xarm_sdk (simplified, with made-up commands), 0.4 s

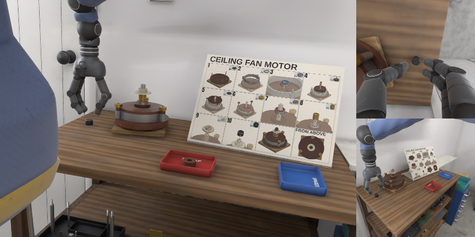R 812 169 59, 0 0 -100, -5 100 0, 35, tips 0 -29 176, 15 28 178, -15 28 178. Base. Camera -189 -428 350, 93 26 -26, 29 -96 7
arm.set_servo_cartesian([812.1, 168.6, 58.6, -179.8, 0.0, -177.4])
arm.set_gripper_position(193)
arm.move_thumb(0.0, -29.5, 176.4)
arm.move_index(15.2, 27.7, 177.7)
arm.move_middle(-15.2, 27.7, 178.4)
base.move(0.0, 0.0, 0.0)

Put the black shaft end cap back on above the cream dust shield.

arm.set_servo_cartesian([813.5, 167.5, 58.4, -179.9, 0.0, -177.4])
arm.set_gripper_position(195)
arm.move_thumb(0.0, -29.5, 176.2)
arm.move_index(15.2, 28.1, 177.8)
arm.move_middle(-15.2, 27.7, 178.2)
